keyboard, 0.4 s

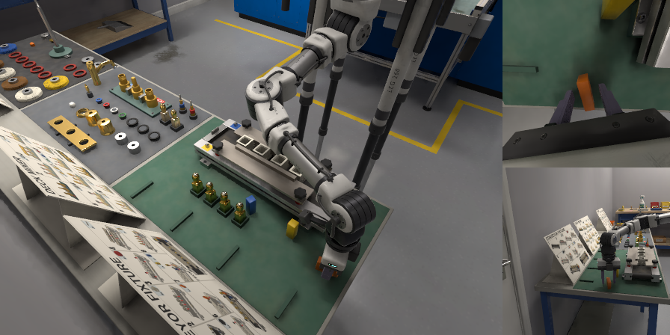R 188 682 319, 0 100 0, 40 0 92, 46. Base. Camera 715, 0 73 69, 100 0 0

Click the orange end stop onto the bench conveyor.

> f8
